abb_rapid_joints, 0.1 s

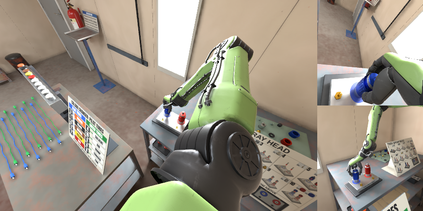R joints -62 102 104 -34 130, 369 -507 939, 1 0 -100, 84 -55 0, 37, tips 14 19 124, 24 71 125, 6 71 125, -10 42 56. Torso joints 835. Base. Head -52 50. Camera 97 -61 1586, 40 -51 -77, -79 -61 0
MoveAbsJ [-61.6,101.8,104.1,-33.6,130.3], vmax, fine, tool0;
g_MoveTo 37.0;
Set_thumb [14.0,19.2,123.9];
Set_index [23.9,71.1,124.9];
Set_middle [6.1,71.5,125.0];
Set_ring [-10.0,42.3,55.7];
Set_torso [835.4];
Set_base [0.0,0.0,0.0];
Set_head [-52.1,50.0];

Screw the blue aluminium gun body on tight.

MoveAbsJ [-65.1,105.6,105.2,-38.4,143.3], vmax, fine, tool0;
g_MoveTo 22.1;
Set_thumb [18.1,35.2,120.9];
Set_index [22.9,63.1,123.9];
Set_middle [6.0,63.8,123.0];
Set_ring [-9.9,43.3,55.7];
